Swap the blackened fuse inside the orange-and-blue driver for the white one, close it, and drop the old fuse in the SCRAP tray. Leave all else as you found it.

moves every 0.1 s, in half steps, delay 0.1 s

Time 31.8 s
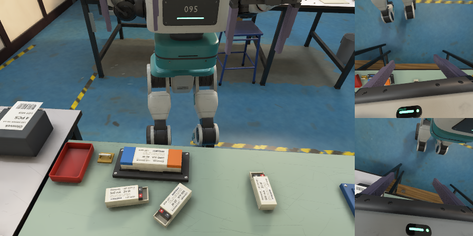C543 R467570430500600500600500508128e407513474 L552571399500600500600500508128e602537443

hold
B504500499
B513500497
B526500495
B539500492
B549499489
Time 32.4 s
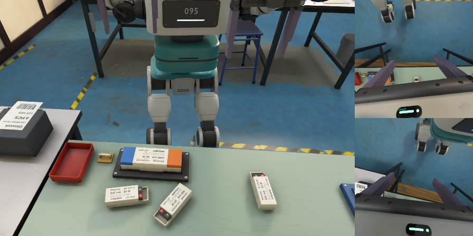C543 R466570421500600500600500506128e407513465 L551571388500600500600500506128e602537431

B556499488
B561499487
B563500486
B561500487
B557499488
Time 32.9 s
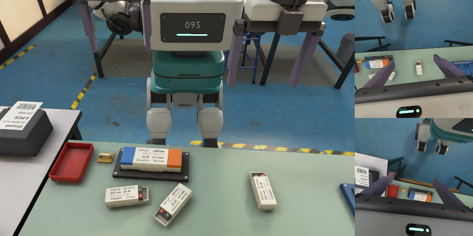C543 R464570390500600500600500501128e407513438 L546571353500600500600500501128e600537394

B551499489
B542499491
B530500493
B518500496
hold
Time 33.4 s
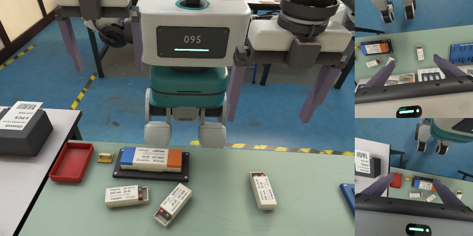C543 R461570370500600500600500498128e405513420 L543572332500600500600500498128e597537371

hold
hold
hold
hold
hold
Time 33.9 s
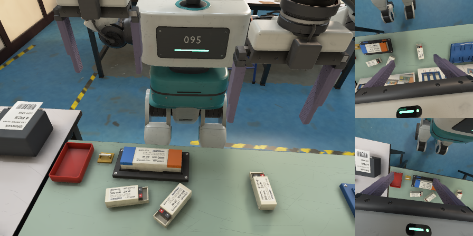C543 R461570371500600500600500498128e405513421 L543571332500600500600500498128e597537371

hold
R495508496503510496460 L486508503500488500460e495492503
R490514490504522495460e487514489 L470516507500478500460e489482506
R488518486506530494460e481522481 L457522509500470500460e483478507
R487522484507532492500 L455524508500466500500e479476507
R486522482507532492500 L453526509500464500460e476476506
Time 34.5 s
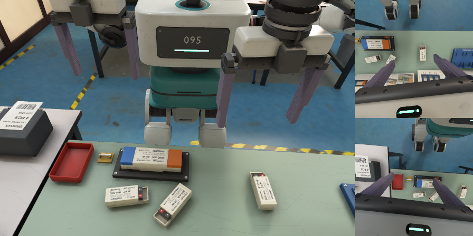C543 R459573369504600503598497481118e402516418 L536575333500600500599500516114e594533372

R486522482505534493460 L453526509501464502461e476478506
R487522484506534494460 L453526509499466503500e474486502
R487522484508534494460 L453524509498466501500
R486522482507534492477 L453524509500464500500
R486522482507534492500 L453526509501464502500
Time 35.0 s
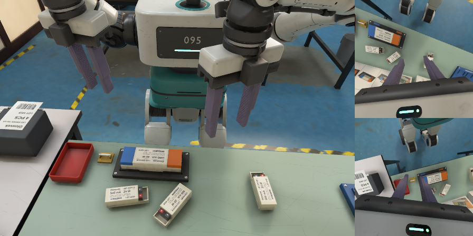C543 R455579364513599507587492450024e399520417 L523582336501600500588500548064e586530372

R486522482507532492500 L453526509501466502500
R486520482505532493500 L453526509500466500500
R484520483505534493500 L453526509500464500500
R486520482506534494500 L453526509498464501500
R487522480508534494500 L453524509498466501500
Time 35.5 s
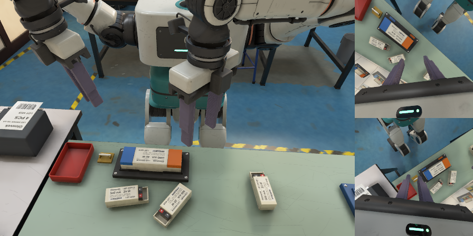C543 R451585359523597508566490425024e396523417 L510589339501600500566499575064e576530371

R487522480507534492500 L454524511501466502500
R486522482507534492500 L453526509501464502500
R486520482505532493500 L455526508500464500500
R486520482505532493500 L459522508498464501500
R485522481507534492500 L465520507498466501500
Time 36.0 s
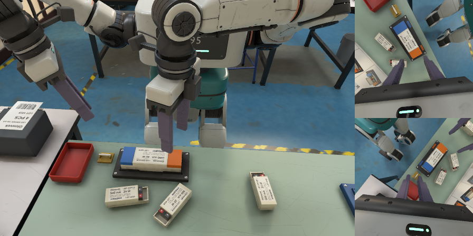C543 R448591354532595506538492408024e392527418 L497596341500600500538500593064e565531370

R487522480508534494500 L472516506500466500500
R487520480506534494500 L473516505500466500500
R485520481505534493500 L469522505498472501500
R486520482505532493500 L465530507499480503500
R489518483506526494500 L470540507501490502500
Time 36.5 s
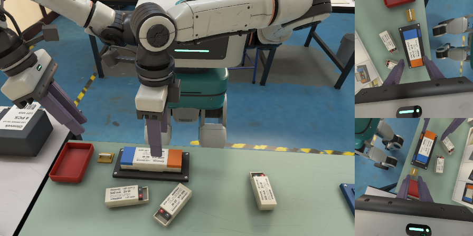C543 R444597349540592500507497400024e390530419 L489602343500600500509500600064e558532371

R491512487504520495500 L478540505
R494506494503512496500 L488526502
R499502498500504500500
hold
hold
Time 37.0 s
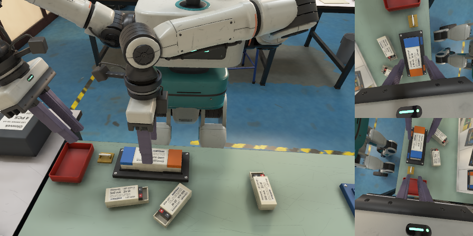C543 R442599346542591498494500400024e389531419 L484609344500600500506500600064e555535370

L500514500
L500526500
L503530501
L502524499
L502518499
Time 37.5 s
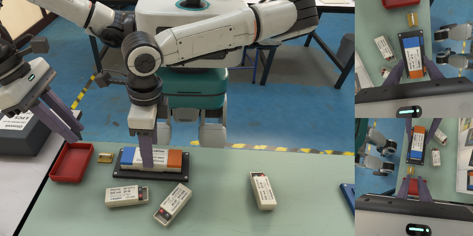C543 R442599346542591497494500400024e389531419 L485614344500600500506500600064e555537368

L500514500
L500508500
L500504500499500498500
L500502500
hold
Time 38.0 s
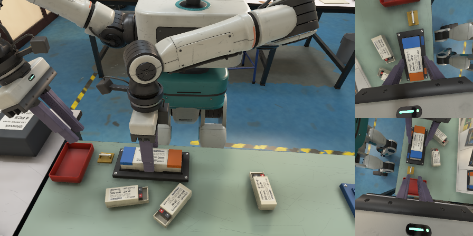C543 R442599346542591497494500400024e389531419 L485616344500600500506500600064e555538368

hold
L500500500500500500460
L500500500500500500460
L500500500500500500460
L500500500500500500460
L499500498500500500490
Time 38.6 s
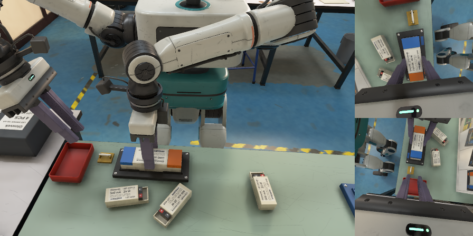C543 R442599346542591497494500400024e389531419 L485616344500600500506500600049e555538368

L500500500500500500490
L500498500500500500490
L500492500
L500484500
L500478500
L511476499
L531472499
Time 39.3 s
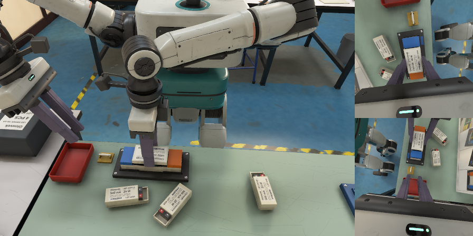C543 R442599346542591497494500400024e389531419 L485613344500600500506500600049e556536369

L560476498
L588490494e582478501
R500500500 L603500493e595482504
L608502495e600490508
L608506495e597498512
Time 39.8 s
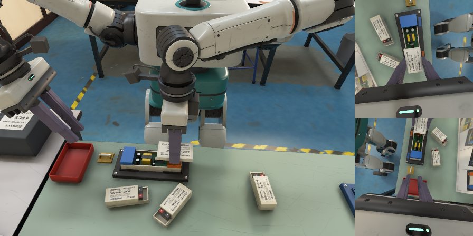C543 R442599346542591497494500400024e389531419 L506609343500600499506501600049e578531370

L605508494e593504516
L588524494e573510513
L557548497
L530558497
L511552499
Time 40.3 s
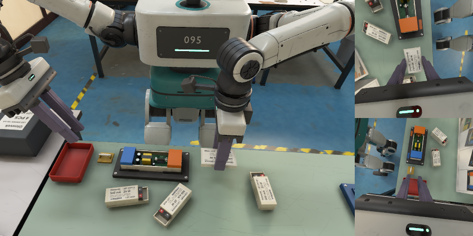C543 R442599346542591497494500400024e389531419 L528617341500600500506500600049e595535372

L503536501
L500520500
hold
hold
hold
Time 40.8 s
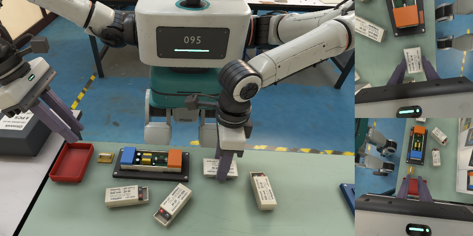C543 R442599346542591497494500400024e389531419 L529624341500600500506500600049e595537370

L500500500500500500514
L500500500500500500509
hold
hold
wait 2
R515502499 L500490500501500502500
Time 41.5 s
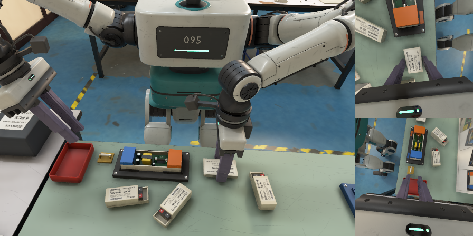C543 R442599346542591497494500400024e389531419 L529624341500600500506500600058e595537370

R542506498 L498474501500500504500
R569512497 L497464499499500512500
R586514495 L497466499501500522500
R596516494 L497472499502500529500
R601516494e538482452 L496472502503500530500
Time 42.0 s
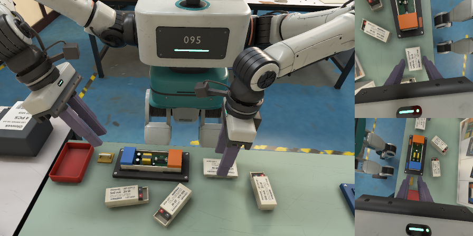C543 R461602345541591498494500400024e397524411 L528616341486599500506501600058e605538374

R596516494e529502448 L496470500503500530500
R594514493e523516445 L496470500503500530500
R588514494e521520446 L496474500503500528500
R577512495e521520450 L498480501502500521500
R561514495e516520458 L498486501501500515500
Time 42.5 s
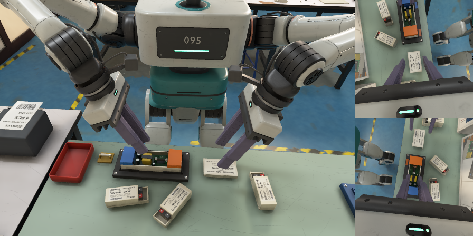C543 R486607344541591498494500400024e405527396 L527608341461592502506500600058e618545379

R541520496e513518468
R523518497
hold
R502500499
hold
hold
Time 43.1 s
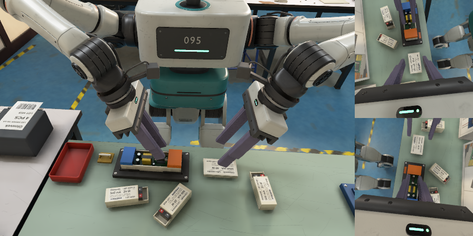C543 R492610343542591498494500400024e407529391 L527608341458591503506500600058e619545380

R500508500500500500491 L500500500500500500466
R500514500
R501516502
R501516502
R500516500
R500514500
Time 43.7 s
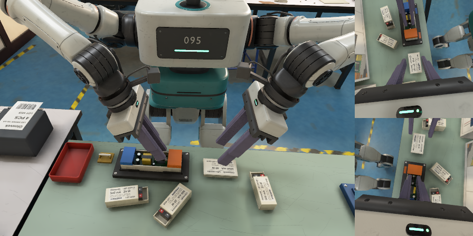C543 R492613344542591498494500400015e407530390 L527607341458591503506500600029e619545380

R500512500499500498500
R503512501
R504510500
R504510500
R502508499
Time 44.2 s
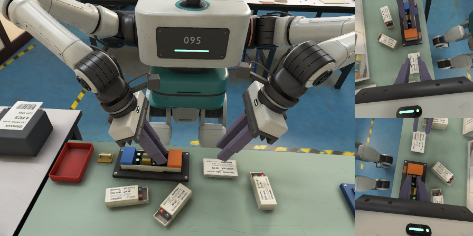C543 R493617344543590497494500400015e408531389 L527607341458591503506500600024e619545380

R500506500
hold
R500502500
hold
hold
R500500500500500500485
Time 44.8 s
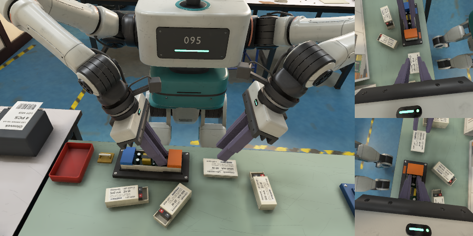C543 R493618344543590497494500400015e408531388 L527607341458591503506500600024e619545380

hold
hold
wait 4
R500494500
R498490501
R497482499
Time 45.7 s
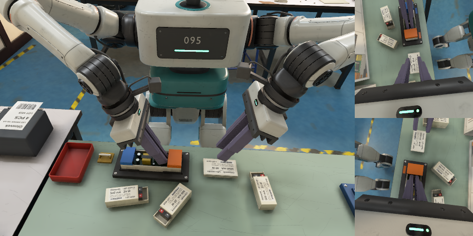C543 R493618343542591497494500400005e408531389 L527608341458591503506500600024e619546380

R494474501 L494500501
R488466502 L468502504e477486487
R479460500 L440502507
R450470500 L414502509
R424486502 L399502511
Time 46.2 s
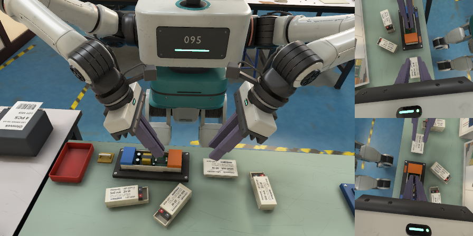C543 R489609344543590497494499400005e403530394 L518608342458591503506500600024e610542375

R407496504 L393502512
R402498503e443536546 L393502512e410480471
R401498501e449538545 L393502512
R399500502e456538544 L393502512
R400500504e460536544 L393502512
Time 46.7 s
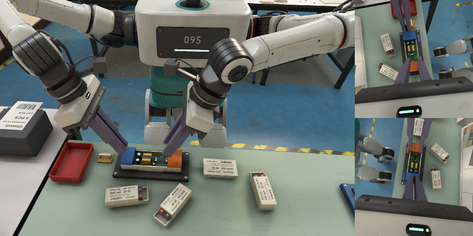C543 R463608344543590497494500400005e388540407 L489609346458591503506499600024e585538367

R402498503e467536540 L393500512
R403498502 L396502513
R408500502 L399504511
R421500501 L410508510
R436500500 L427516507
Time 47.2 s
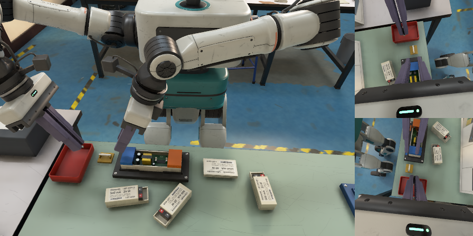C543 R437607345543590497494500400005e380549418 L460609349458591503506499600024e559541366

R464500501 L456528503
L479534500
R502500499501500502500 L493522499
hold
hold
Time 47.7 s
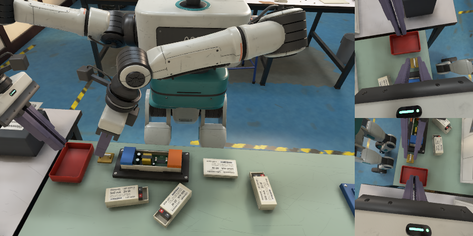C543 R431607345542591498494500400005e380550418 L452616350458591503506500600024e552544366

hold
L502510499500500500492
L502520499
L500522500
L500518500
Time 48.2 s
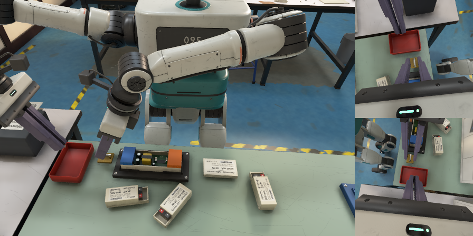C543 R431607345542590498494500400005e380550418 L452619350458591503506500600023e552546365

L501514502
L500510500
hold
hold
hold
L501500502498500501484
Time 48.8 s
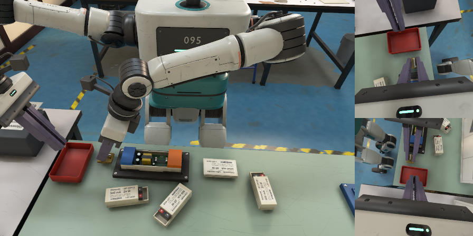C543 R431607345543590497494500400005e380550418 L452621350458591503506500600016e552547365

hold
L500500500500500500500
hold
L500500500
hold
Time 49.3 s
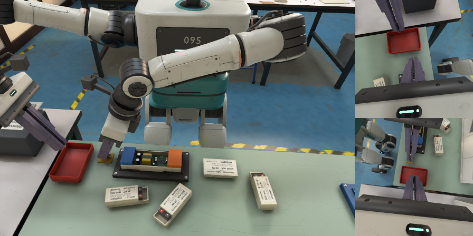C543 R431607345543590498494500400005e380550418 L452621350458591502506500600006e553546365

L500490500
L500474500
L506456499
L516446496
L539452493
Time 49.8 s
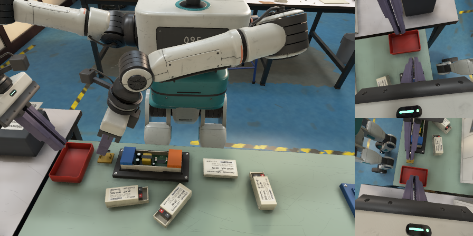C543 R431607345543590498494500400005e380550418 L453614349458591502506501600005e555543366

L569474488e564476497
L588492487
R500500500 L594500486
L587500485
L579500487
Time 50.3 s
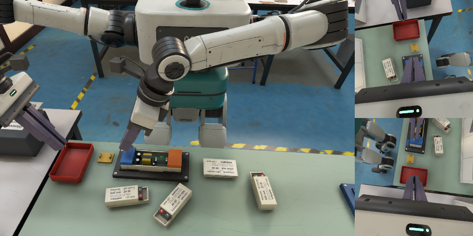C543 R431607345543590497494500400005e380550418 L473609346457590502506501600005e576539365

L568504491
L556510490
L541516492
L522524495
L508522498
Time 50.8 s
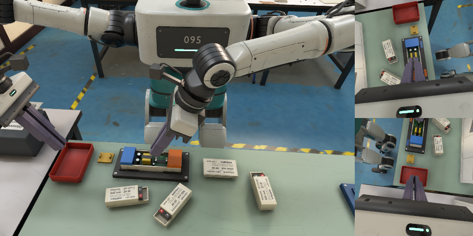C543 R431607345543590497494500400005e380550418 L489611344457590502506500600005e588541366

hold
hold
hold
hold
L498508501
L499516503e496500500
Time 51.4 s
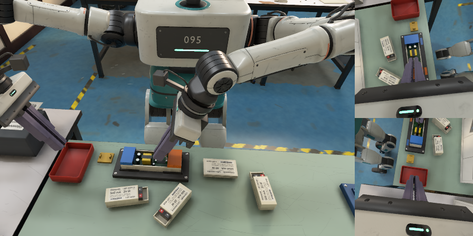C543 R431607345542590497494500400005e380550418 L489614343458591502506500600005e588542366

L501516502
L504512500
L504510498
L500510500
L500510500
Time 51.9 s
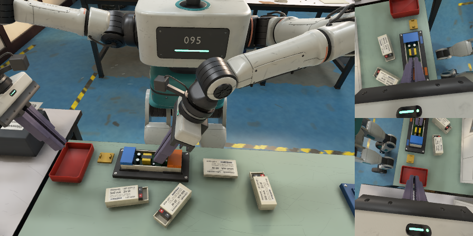C543 R431607345542590497494500400005e380550418 L489617344457590502506500600005e588543366

L500512500
L502512499
L502514499
hold
hold
L500506500
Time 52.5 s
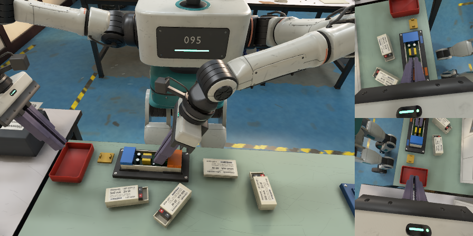C543 R431607345542590497494500400005e380550418 L489618344457590502506500600005e588543365

L500502500
L500500500
L500498500
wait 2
L500498500500502500514
L500498500500502500510
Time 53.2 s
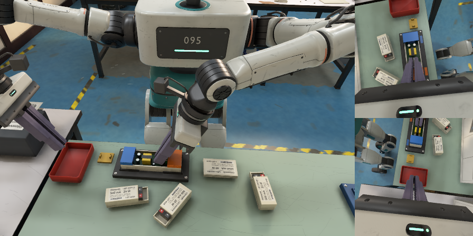C543 R431607345543590498494500400005e380550418 L489618344458591503506500600005e588543365

L500498500500500500500
hold
hold
hold
L500498500
L500494500
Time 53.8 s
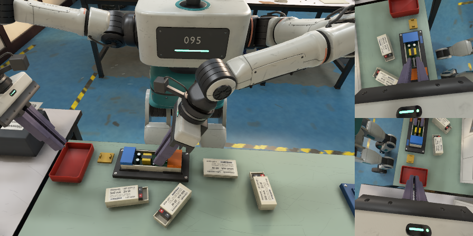C543 R431607345542590497494500400005e380550418 L489618344458591502506500600015e588543365

L500486500
L496480502
L496478500
L498478501
L500482500
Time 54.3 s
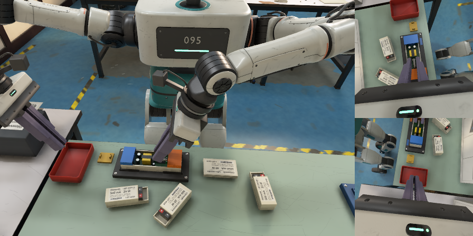C543 R431607345543590498494500400005e380550418 L489613344458591502506500600015e588541366

L500490500
hold
hold
L533500498499500489540
L570500495499500478540
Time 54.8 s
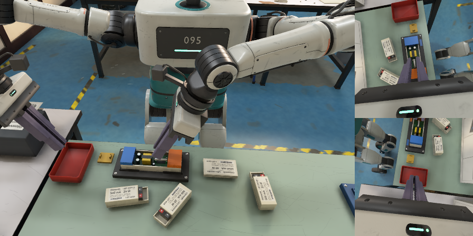C543 R431607345543590498494500400005e380550418 L489611344459591503506500600015e588540367

L596498492498500471540e519470519
L609498492497500465540e519466524
L614496493498500462540e517470523
L610498494499500464528e513476520
L586508495500500470500
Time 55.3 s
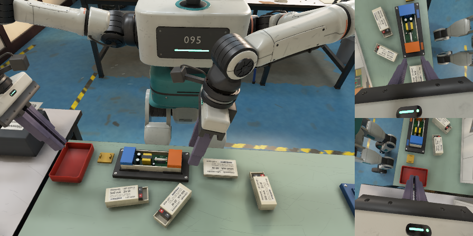C543 R431607345543590498494500400005e380550418 L517610342487599500506500600055e594532373

L559518496499500478500
L535530497500500487500
L518534500
L506524499
L500508500
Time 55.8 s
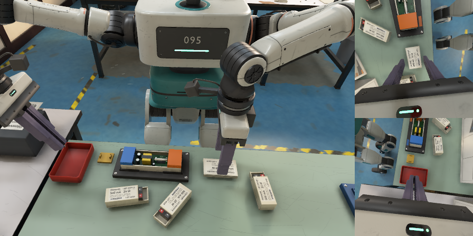C543 R431607345543590497494500400005e380550418 L529617341500600500506500600062e595534372

hold
L500500500
L500502500
L500514500
L501524502
L501526502
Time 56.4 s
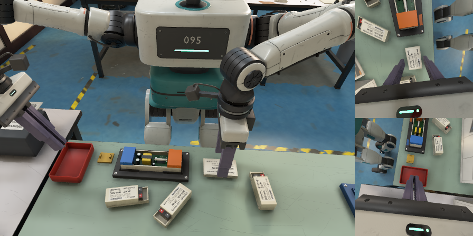C543 R431607345542590497494500400005e380550418 L529619341500600500506500600062e595535372

L500522500
L500516500
L500510500
hold
hold
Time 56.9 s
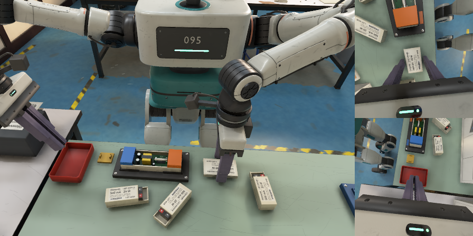C543 R431607345542590497494500400005e380550418 L529624341500600500506500600062e595536371

hold
L500500500498500501460
L500500500498500501460
L500500500500500500460
hold
L500500500500500500460
